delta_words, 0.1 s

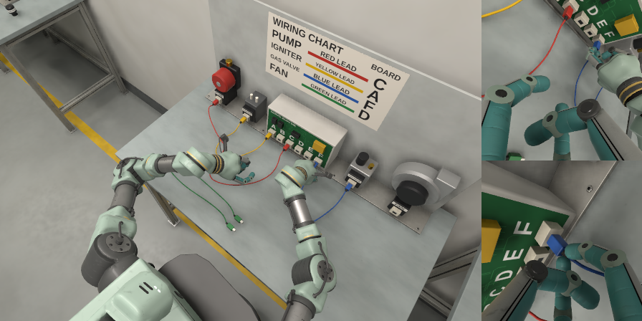R 239 972 561, 48 67 57, -44 74 -50, 18, tips 0 28 99, 10 7 144, -8 7 144. L 7 886 516, 67 67 31, 61 -74 28, 36, tips 0 -29 102, 21 -12 147, -21 -12 147. Base. Camera 1896, -3 85 52, 100 3 0

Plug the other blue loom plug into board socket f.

R left 1 down 5 near 4 tipaway 0 close 18t500500501i487492493m511492493 L right 1 down 1 away 1t500500500i500501500m500500500 B500500500
